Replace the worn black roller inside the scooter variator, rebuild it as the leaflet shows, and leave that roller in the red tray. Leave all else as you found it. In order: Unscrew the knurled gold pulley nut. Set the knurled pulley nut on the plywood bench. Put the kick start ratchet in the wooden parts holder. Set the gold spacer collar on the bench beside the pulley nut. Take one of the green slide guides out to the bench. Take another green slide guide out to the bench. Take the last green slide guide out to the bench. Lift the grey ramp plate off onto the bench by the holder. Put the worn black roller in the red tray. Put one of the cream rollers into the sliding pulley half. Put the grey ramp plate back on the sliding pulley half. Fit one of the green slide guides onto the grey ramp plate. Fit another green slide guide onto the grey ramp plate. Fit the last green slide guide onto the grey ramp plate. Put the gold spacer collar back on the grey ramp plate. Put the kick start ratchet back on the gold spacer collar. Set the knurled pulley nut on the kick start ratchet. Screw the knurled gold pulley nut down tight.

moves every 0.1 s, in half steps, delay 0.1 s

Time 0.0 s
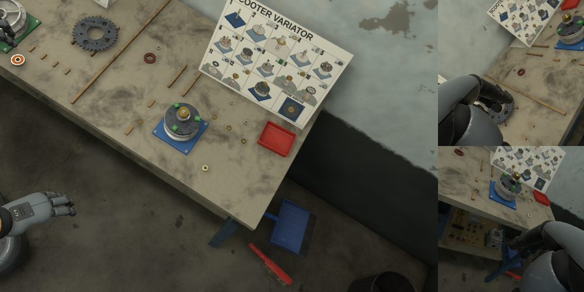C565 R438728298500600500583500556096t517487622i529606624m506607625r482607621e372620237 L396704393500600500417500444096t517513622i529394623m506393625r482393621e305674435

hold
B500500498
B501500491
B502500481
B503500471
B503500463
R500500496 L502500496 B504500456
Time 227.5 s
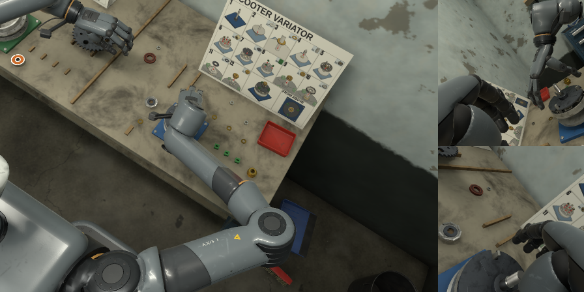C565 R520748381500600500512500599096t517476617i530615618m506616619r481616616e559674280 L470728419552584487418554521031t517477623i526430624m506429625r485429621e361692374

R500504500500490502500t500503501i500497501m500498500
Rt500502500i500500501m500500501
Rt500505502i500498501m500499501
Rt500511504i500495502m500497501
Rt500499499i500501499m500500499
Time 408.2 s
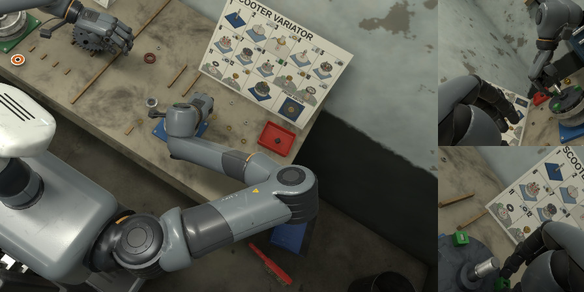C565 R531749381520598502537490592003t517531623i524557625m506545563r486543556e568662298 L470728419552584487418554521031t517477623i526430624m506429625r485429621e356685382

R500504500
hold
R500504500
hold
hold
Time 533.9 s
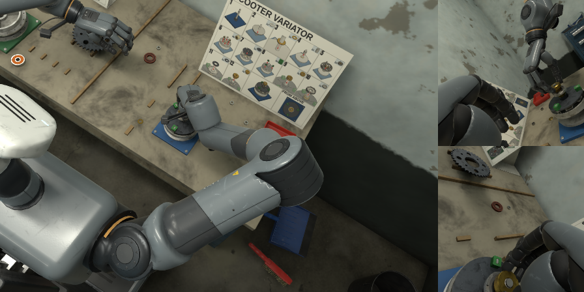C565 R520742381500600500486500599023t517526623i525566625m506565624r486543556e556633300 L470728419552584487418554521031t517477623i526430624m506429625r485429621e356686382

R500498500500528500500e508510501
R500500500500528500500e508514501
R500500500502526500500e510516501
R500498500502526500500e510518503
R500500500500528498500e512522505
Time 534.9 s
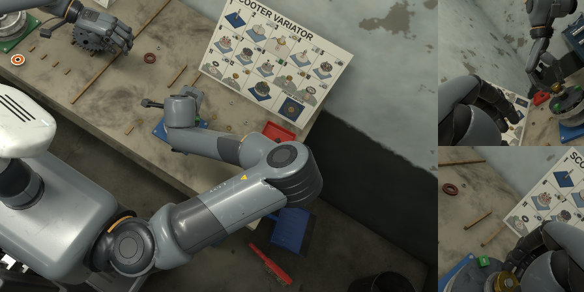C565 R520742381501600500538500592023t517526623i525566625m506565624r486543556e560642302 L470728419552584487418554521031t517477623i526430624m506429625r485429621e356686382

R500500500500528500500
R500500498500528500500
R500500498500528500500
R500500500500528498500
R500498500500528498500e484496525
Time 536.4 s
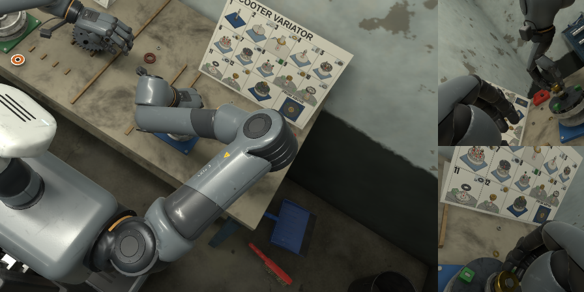C565 R519742381501600500592499540022t515526623i525566625m506565624r486543556e551645318 L470728419552584487418554521031t517477623i526430624m506429625r485429621e356686382

R502500498500510500500
R502498498500510500500t509533487m500484493
R500498498500510500500e492496505
R500500498500510500500
R500498498500510500500
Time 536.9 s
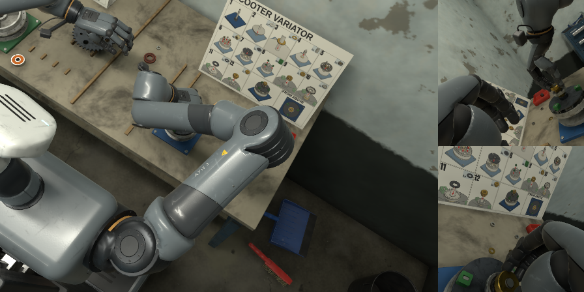C565 R519742381501600500595499531023t515526623i525566625m506565624r486543556e550645320 L470728419552584487418554521031t517477623i526430624m506429625r485429621e356686382

R500498498500510500500
R500498498500508500500
R500498498500508500500
R500498498500510500500
R500498498500510500500t510533487
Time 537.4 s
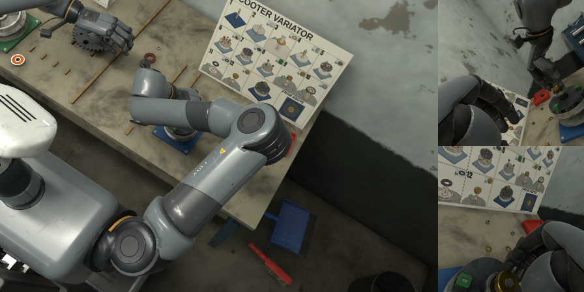C565 R519742381501600500597499524023t515526623i525566625m506565624r486543556e549645321 L470728419552584487418554521031t517477623i526430624m506429625r485429621e356686382

R500498498500508500500
R500500498500500500500
hold
hold
hold
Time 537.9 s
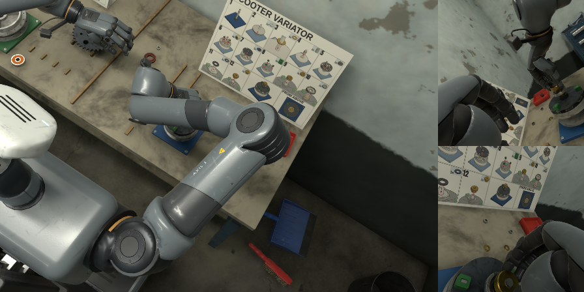C565 R519742381501600499598499521023t516526623i525566625m506565624r486543556e548645321 L470728419552584487418554521031t517477623i526430624m506429625r485429621e356686382

hold
Rt508531489i499483495m500486494
Rt504514496i499492498m500494497
Rt500499500i500501500m500500501
Rt500499500m500501500
Rt500499500i500502500m500501500
Rt501499500i500502500m500502500
Rt501497500i500503500m500504500
Rt501491500i501509500m500510500r500498504
Rt501488500i501513500m500514500r500497506
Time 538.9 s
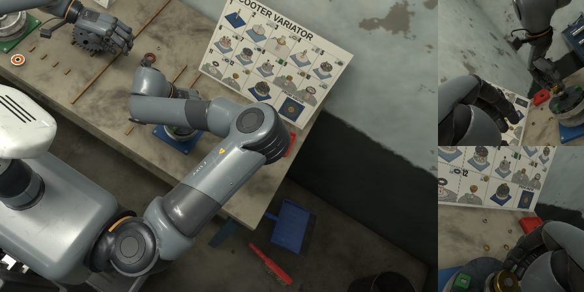C565 R519742381501600499598499521030t516523624i526570625m506568625r486543556e548645321 L470728419552584487418554521031t517477623i526430624m506429625r485429621e356686382

Rt500485500i502516500m500517500r500498507
Rt500484500i502517500m500517500r500499506
Rt500483500i502517500m500517500r500500504
Rt500482499i501514500m500517500r500500503
Rt500486498i501510499m500515499
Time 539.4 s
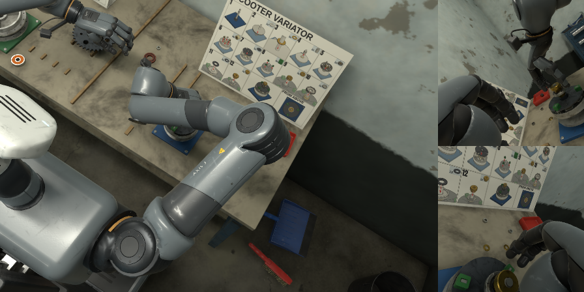C565 R519742381501600499598499521075t517501624i528593625m506592625r487540565e548646321 L470728419552584487418554521031t517477623i526430624m506429625r485429621e356686382

Ri501508498
hold
Rm500501500
hold
hold
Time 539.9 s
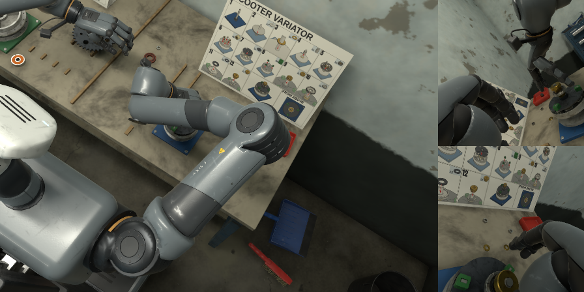C565 R519742381501600499598499521096t516488622i529606623m506607624r487540566e548646321 L470728419552584487418554521031t517477623i526430624m506429625r485429621e356686382

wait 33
R500498500
R500492500
R500486500500498500500
R500474500
R500462500500496500500
R500454498502494500500
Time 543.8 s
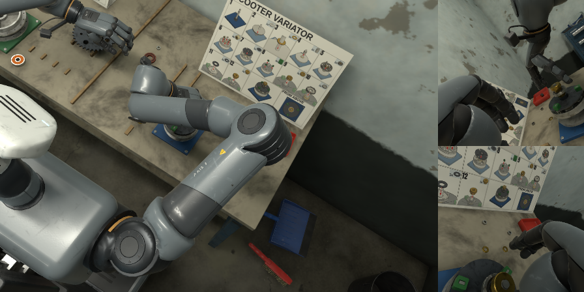C565 R519739381501600499598500521096t517488622i529607623m506607624r487540566e549644320 L470728419552584487418554521031t517477623i526430624m506429625r485429621e356686382

R502450494502494502500
R505450484500490502500
R508454473500482500500e516468451
R509460463500478500500
R509462459500478500500
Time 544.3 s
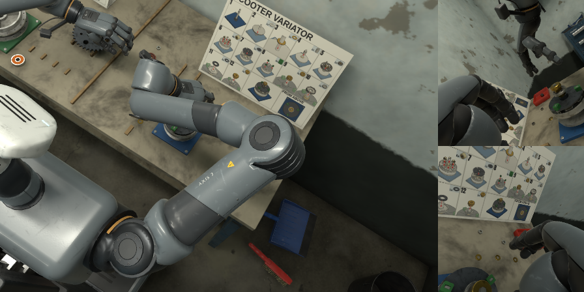C565 R520726378500600501595500531096t517488622i529607623m506607624r487540566e552637310 L470728419552584487418554521031t517477623i526430624m506429625r485429621e356686382

R509470465498482500500
R508480477498486500500
R501488484498488500500e498482472
R491494487498486500500e453430482
R497488484500490500500e406384476
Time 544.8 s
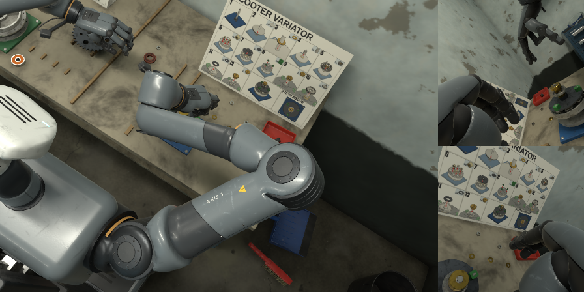C565 R522719369500600500589500546096t517488622i529607623m506607624r487540566e556632297 L470728419552584487418554521031t517477623i526430624m506429625r485429621e356686382

R505484482500496500500e364368473
R511484489e371402480
R508488499502500498500e429454490
hold
R506502500
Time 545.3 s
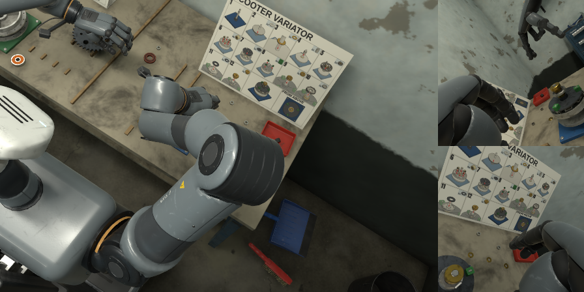C565 R522716367500600500586500550096t517487622i529607623m506607625r487540566e530607292 L470728419552584487419554521031t517477623i526430624m506429625r485429621e356686382

hold
hold
hold
hold
R498500500e486494501
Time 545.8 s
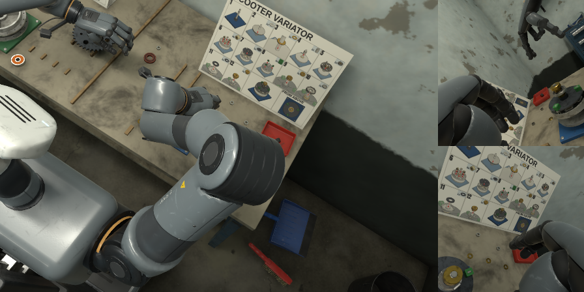C565 R523716367500600500586500550096t517488622i529607623m506607625r487540566e530607292 L470728419552584487418554521031t517477623i526430624m506429625r485429621e356686382

Re484494501
hold
hold
hold
hold
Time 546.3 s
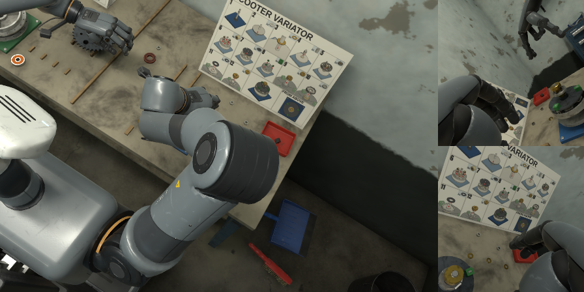C565 R523716367500600500586500550096t517487622i529607623m506607625r487540566e528607292 L470728419552584487418554521031t517477623i526430624m506429625r485429621e356686382

hold
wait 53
L500496500t500502500i500498500m500498500r500498500
L500492500t500507500i501492500m500492500r499493500e498504498
L500484500t500513500i501487500m500487500r499487500e496506496
L500480498t500517500i502484500m500484500r499485500e496504496
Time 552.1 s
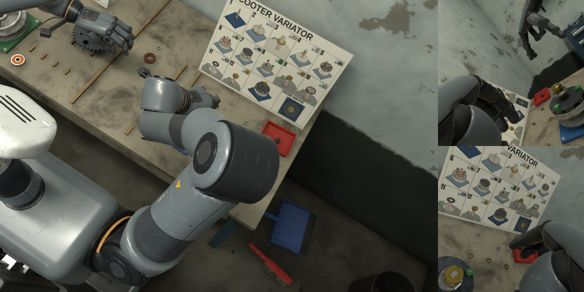C565 R523716367500600500586500550096t517487622i529607623m506607625r487540566e528607292 L470727419552584487418554521036t517479624i526427624m506427625r485427621e356686382

L500476498t500518500i502483500m500483500r498483500
L500474500t500518500i501485501m500482500r499484500
L500472500t500518498i501486500m500482499r499485500
L500472500t500513498i501491499m500487499r499487500
L500474500i501492498
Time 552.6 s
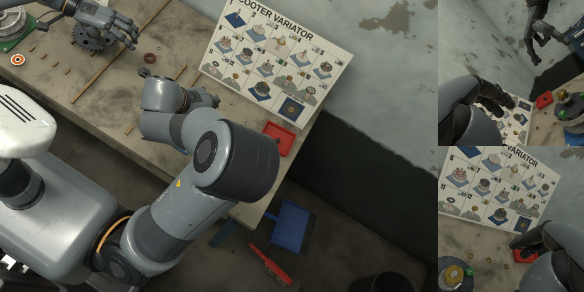C565 R523716367500600500586500550096t517487622i529607623m506607625r487540566e528606292 L470721419552584487418554521088t517506624i528401625m506400625r483402622e355685381

L500478500
L500484500e498506498
L500490500e498512498
L500496500e498508498
hold
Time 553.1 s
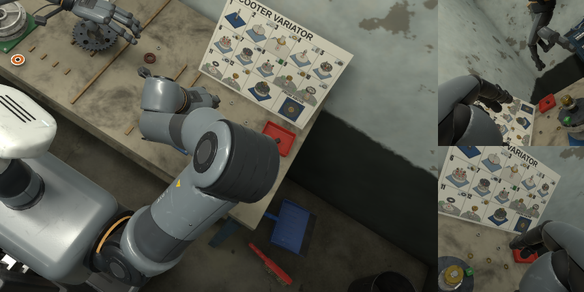C565 R523716367500600500586500550096t517487622i529607623m506607625r487540566e528607292 L470716419552584487418554521096t517513622i529393623m506393624r482393621e355685381

hold
hold
hold
B493500500
B481500500
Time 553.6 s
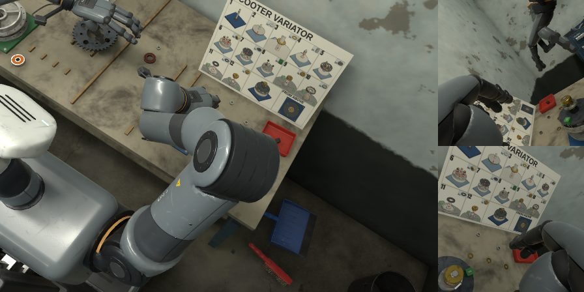C565 R523716367500600500586500550096t517487622i529607623m506607625r487540566e528606293 L470715419552584487418554521096t517513622i529393623m506393624r482393621e355685381

B467500500
B455500499
B446500499
B441500499
B440500499
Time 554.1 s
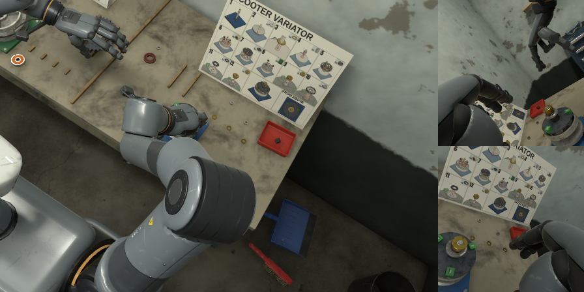C565 R513716350500600500586500550096t517487622i529607623m506607625r487540566e518606276 L460715403552584487418554521096t517513622i529393623m506393624r482393621e345685365

B443500499
B451500499
B461500499
B474500500
B488500500
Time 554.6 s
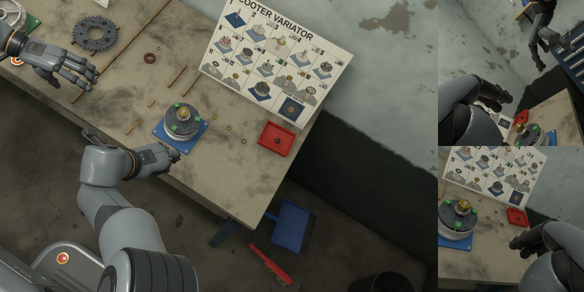C565 R498716325500600501587499550096t517487622i529607623m506607625r487540566e503606252 L445715378552584487419554521096t517513622i529393623m506393624r482393621e331685341

hold
hold
hold
hold
hold
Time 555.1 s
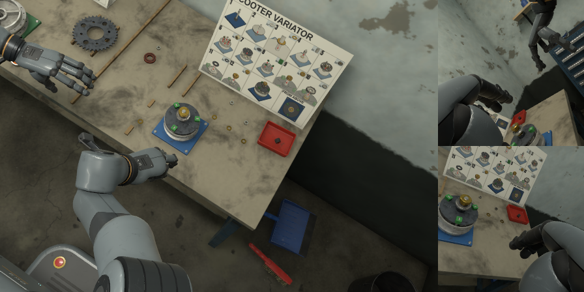C565 R497716324500600500587500550096t517487622i529607623m506607625r487540566e502606249 L445716377552584487418554521096t517513622i529393623m506393624r482393621e329685339

hold
hold
hold
hold
hold
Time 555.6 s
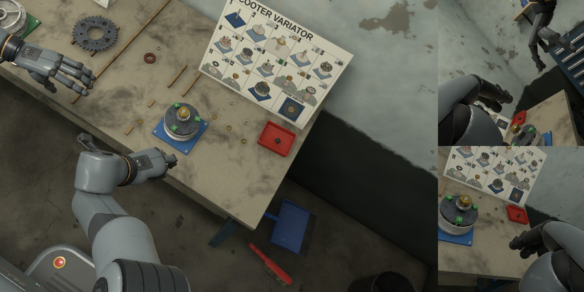C565 R497716324500600500587500550096t517487622i529607623m506607625r487540566e502606249 L444715376552584487418554521096t517513622i529393623m506393624r482393621e329685338

hold
hold
hold
hold
hold
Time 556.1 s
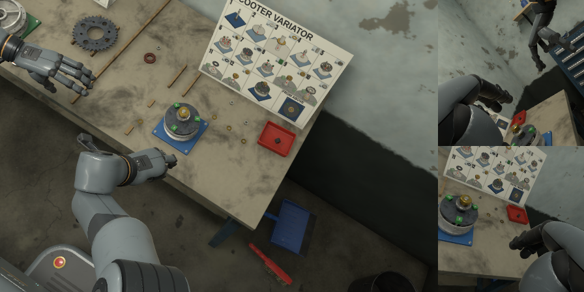C565 R497716324500600500587500550096t517487622i529607623m506607625r487540566e502606249 L444715376552584487418554521096t517513622i529393623m506393624r482393621e329685338

hold
hold
hold
hold
hold
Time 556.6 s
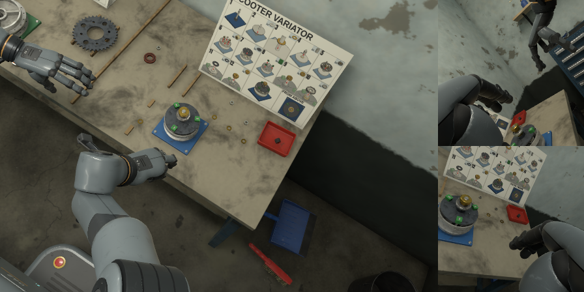C565 R497716324500600500587500550096t517487622i529607623m506607625r487540566e502606249 L444715376552584487418554521096t517513622i529393623m506393624r482393621e329685338

hold
hold
hold
hold
hold
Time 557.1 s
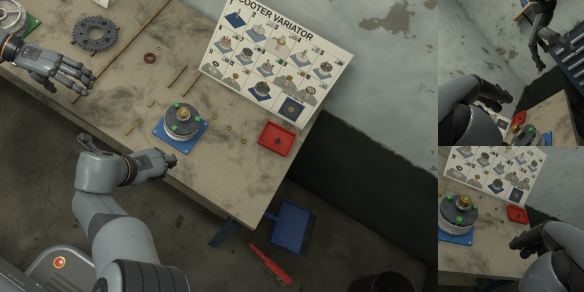C565 R497716324500600500587500550096t517487622i529607623m506607625r487540566e502606249 L444715376552584487418554521096t517513622i529393623m506393624r482393621e329685338

done
